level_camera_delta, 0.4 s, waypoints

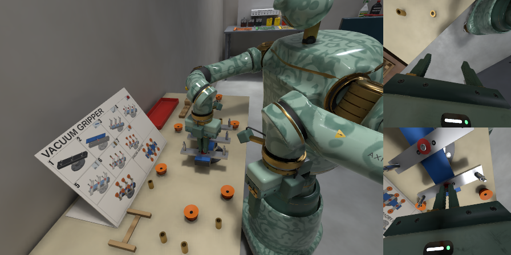R 10 462 557, -1 100 1, 88 2 -47, 8. L 141 384 268, 0 100 1, 93 0 38, 74. Base. Camera 566, -4 55 83, 100 7 0

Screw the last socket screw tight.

R500500500500503500492 L500501501501499500500 B500500500
